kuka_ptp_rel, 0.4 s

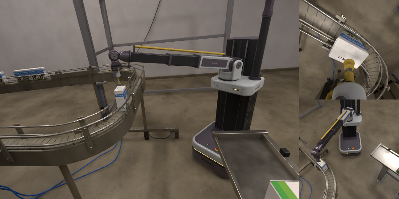R joints 23 102 213 256 0 -102 -23, 905 -361 1058, 0 0 -100, 0 100 0, 40. Torso joints 555. Camera 1380 593 1405, -55 -72 -43, -76 64 -10

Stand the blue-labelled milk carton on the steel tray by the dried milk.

PTP_REL {A1 0.09, A2 -0.71, A3 -0.6, A4 -0.8, A5 0.00, A6 0.70, A7 -0.09}
